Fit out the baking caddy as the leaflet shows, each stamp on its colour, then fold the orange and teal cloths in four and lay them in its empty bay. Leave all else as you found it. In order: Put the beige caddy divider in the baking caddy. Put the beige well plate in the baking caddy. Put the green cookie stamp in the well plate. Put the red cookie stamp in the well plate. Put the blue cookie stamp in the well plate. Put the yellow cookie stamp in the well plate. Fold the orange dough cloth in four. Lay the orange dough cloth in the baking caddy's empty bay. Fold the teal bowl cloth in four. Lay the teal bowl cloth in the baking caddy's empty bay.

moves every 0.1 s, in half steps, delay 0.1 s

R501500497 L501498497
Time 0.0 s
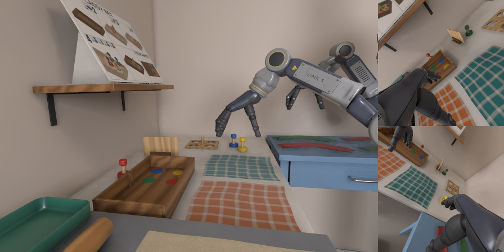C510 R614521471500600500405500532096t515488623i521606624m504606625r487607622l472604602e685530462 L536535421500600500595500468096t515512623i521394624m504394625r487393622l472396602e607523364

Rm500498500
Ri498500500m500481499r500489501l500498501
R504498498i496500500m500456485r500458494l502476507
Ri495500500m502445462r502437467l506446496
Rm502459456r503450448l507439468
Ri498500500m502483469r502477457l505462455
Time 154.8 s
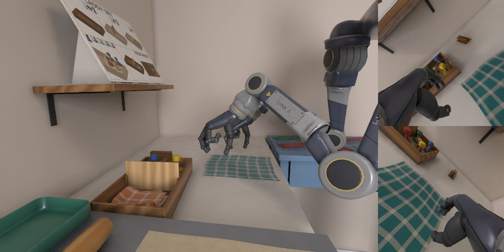C510 R550564487500600500400500507045t515517624i523577625m506577625r490540566l478540559e639550464 L522550425493600502594507465046t515484624i524423626m506423625r490460566l478461560e578544355

L565554548498508492500
L561556544498508492500
L547544533499506494500
L532528520500504496500
L516512510
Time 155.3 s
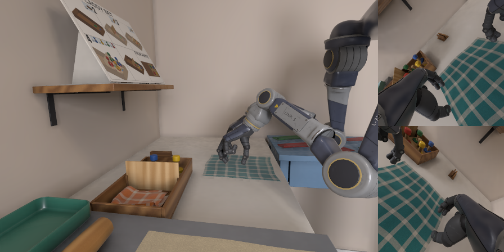C510 R550564487500600500400500507045t515517624i523577625m506577625r490540566l478540559e639550464 L537563436499600500592500460046t515484624i524423626m506423625r490460566l478461560e583545357

hold
hold
hold
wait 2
R502498495
hold
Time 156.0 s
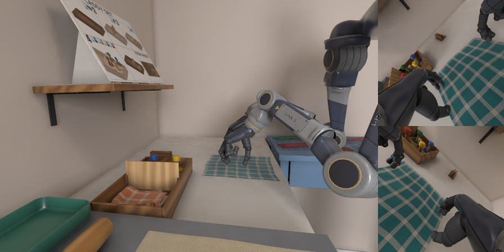C510 R550564487500600500400500507045t515517624i523577625m506577625r490540566l478540559e639550464 L537564436500600500591500460046t515484624i524423626m506423625r490460566l478461560e583545357

hold
hold
R504516498 L503518496
R505536496 L506536495
R504540494 L506540495e510508484
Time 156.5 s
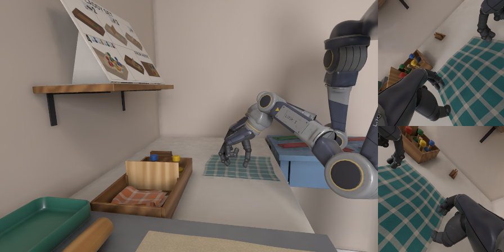C510 R550568487500600500400500507045t515517624i523577625m506577625r490540566l478540559e639551459 L538568436500600500591500460046t515484624i524423626m506423625r490460566l478461560e585546356

R503534496 L505536497
R502524495 L504526500
R501512493 L504514503
R501506493 L502504504
R501502493 L504504505t501499500
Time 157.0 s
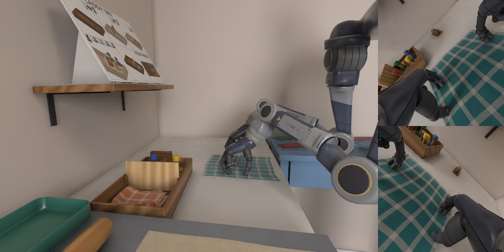C510 R550573485499600500400499507045t514517624i523577625m506577625r490540566l478540559e638552452 L538573437500600500592500460046t514484624i524423625m506423625r490460566l478461560e586547354

hold
Lt502499500
L502504499
Lt503499500m501500501
Rt502504500i500497500m500496500 Lt502495500i500504500m500504500
Rt501505500i500496500 Lt501495500i500505500m500505500
Rm500495500 Lt500495500i500505500m500505500
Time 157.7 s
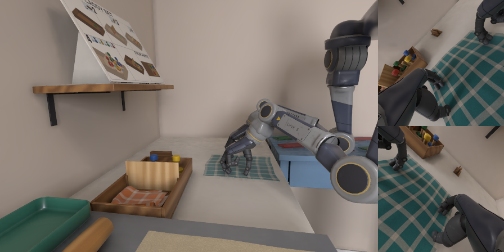C510 R550573485500600500400500507042t514518624i523575625m506575625r490540566l478540559e638552452 L538573437500600500592501460042t515482624i524425625m506425625r490460566l478461560e585547355

Rt501505500i500496500m500495500 L502504499t500496500i500505500m500505500
Ri500496500 Lt500496500i500505500m500505500
Rt501504500m500495500 Lt500495500i500505500m500505500
Rt501505500i500497500m500495500 Li500505500m500505500
Ri500497500 Lt501495500i500506500m500505500
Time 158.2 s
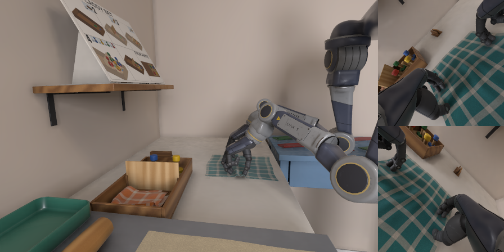C510 R550573485500600500400500507032t514521624i523569625m506568625r490540566l478540559e638552452 L538573437500600500592500460031t514479625i524432626m506433625r490460566l478461560e585547355

Rt500505500i500496500m500495500 Lt501495500i500506500m500505500
Rt500505500m500495500 Lt501494500i500506500m500505500
Rt500505500i500497500m500495500 Lt500494500i500506500m500505500
Rt501506500i500497500m500495500 Lt500494500i500506500m500505500
Rt501506500i500496500m500495500 Lt500494500i500506500m500505500
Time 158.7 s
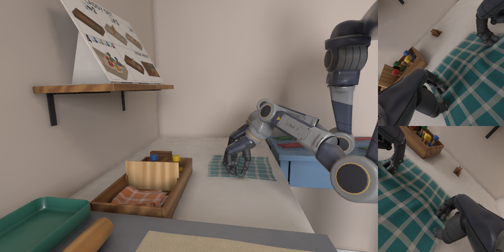C510 R550573485500600500400500507021t514526625i523564625m506560625r490540566l478540559e638552452 L538573437500600500592500460017t515473625i524441626m506441625r490460566l478461560e585547355

Rt500506500m500495500 Lt500493500i500507500m500505500
Rt500506499i500496500m500495500 Lt500493499i500507499m500505500
Rt500507499i500496500m500495500 Lt500493500i500507499m500505500
Rm500495500 Lt500493500i499506499m500505500
Rt500504500i500496500m500495500 Lt500493500m500506500
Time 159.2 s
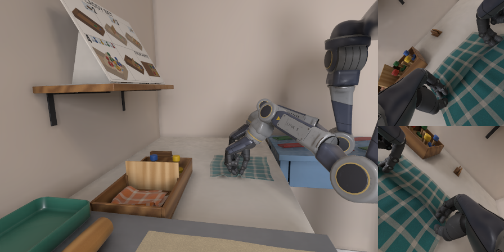C510 R550573485500600500400500507007t515534624i523559625m506553625r490540566l478540559e638552452 L538573437500600500592500460002t515466625i524450626m506448626r490460566l478461560e585547355

Rt500504500i500496500m500494500 Lt501494498m500502499
Rt500505500i500496500m500497499 Lt501486495i499505498m499507496r500500498l501500498
Rt500507500i500496500m500499499 Lt502479493i498507497m499510495r500500497
R502504499t500502499i500495500 Lt502477492i497508497m499511495r500500497l501500497
Ri500495500 Lr500500497
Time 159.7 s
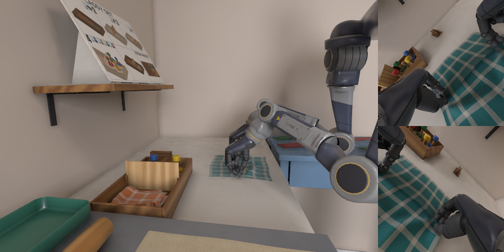C510 R550573485499600500400499507002t515535626i524554626m507551626r490540566l478540559e638552452 L538573437500600500592501460000t515465625i524454624m507450626r490460564l479461558e585547355

Ri500494499 Lr500500497l501500497
Rt500507499i500498499m499497499 Lr500500497
Rt501514496i499496498m499494497r500500498l501500499 Lr500500497l500500498
Rt502520494i498494497m499492496r500500497l501500497 Lr500499497l500500498
Rt502522492i498494497m499490495 Ll500500498
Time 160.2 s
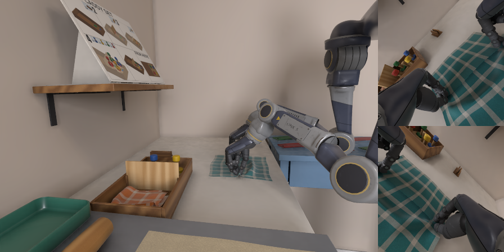C510 R550573485499600500400499507000t515535625i523548625m506550626r490540565l479540559e638552452 L538573437500600500592501460000t515464625i523453625m508451626r490460560l479461554e585547355

Rr500500497l501500497 L504504498r500499498l500499498
R500494500t503518494r500500497 L504496498
R502482499l500500498 L504486498r499499498
R502470499i499496498r500500497l500500498 L502472499l500499499
R501462497500500500500i498495498m500494497l500500498 L502464499r500499499
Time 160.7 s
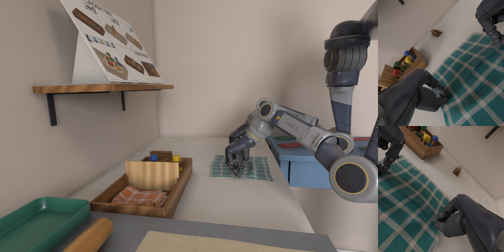C510 R550571485500600500400500507000t515540624i523546624m505546624r491540560l479540555e639552455 L538571437500600500592500460000t515464625i523453625m508451626r490459557l479460552e584547356

R503466496t502518493r500501497l500501498 L501468497r500498499l500499499
R501476497t502518493l500501498e503492534 L501474497
R502488499t501511496i500499499m499500499r499501499 L501486497
Rt501510497r499502500l500501500
Rt501511496i500498499m499499499r499501501l500500501
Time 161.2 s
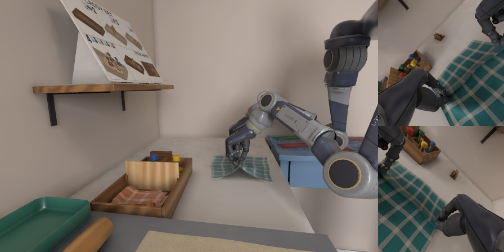C510 R550565485500600500400500507000t515540624i523548625m507547624r490541557l479541552e639550462 L538565437500600500591500460000t515464625i523453625m508451626r490457556l478458551e583545357

R501498497t501508497i500499499m500499499r500501499l500501499
Rt500504499i500501500m500501501r500501500l500500499
Rt500503499i500502500m500502501r500500502l501499501
Rr500499503l501499503
Ri501502500r500499503l501499503
Rl500500502
